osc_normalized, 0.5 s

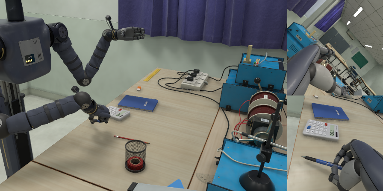R 463 19 908, -27 18 -94, 46 89 4, 0, tips 18 35 106, 19 55 107, 7 44 68, -10 41 60, -21 40 54. L 460 379 1276, 65 -76 7, -74 -65 -20, 96, tips 15 12 123, 21 -106 124, 4 -106 125, -13 -107 122, -28 -104 102. Camera 1075 -887 1539, -35 84 -41, 91 40 4

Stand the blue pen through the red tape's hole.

[0.396, -0.210, 0.324, -0.108, -0.496, 0.193, 1.00, 0.000, 0.000, 0.000, 0.000, 0.000, 0.000, 0.000, 0.000, 0.000, 0.000, 0.000, 0.000, 0.000, 0.000, 0.000, 0.000, 0.000, 0.000, 0.000, 0.000, 0.000, -1.00, 0.000, 0.000, 0.000, 0.000, 0.000, 0.000, 0.000, 0.000, 0.000, 0.000, 0.000, 0.000, 0.000, 0.000, 0.000]
